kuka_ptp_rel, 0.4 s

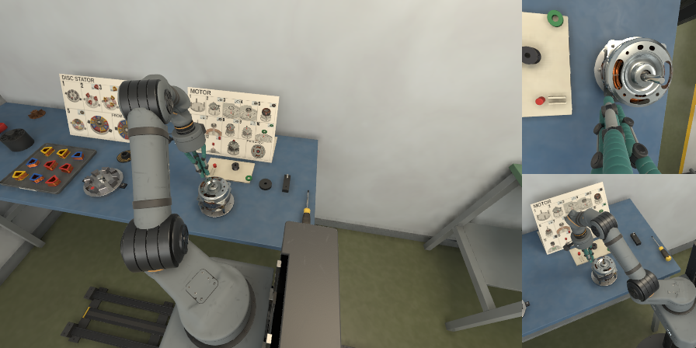R joints 27 45 46 84 -27 68 49, 282 -458 124, -16 9 -98, -69 70 17, 8. Torso joints 856. Base. Camera -46 92 816, 12 -64 -76, -98 -18 0

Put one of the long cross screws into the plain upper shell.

PTP_REL {A1 -3.74, A2 6.57, A3 -1.20, A4 6.41, A5 5.50, A6 -11.76, A7 0.49}
GRIP(8.1)
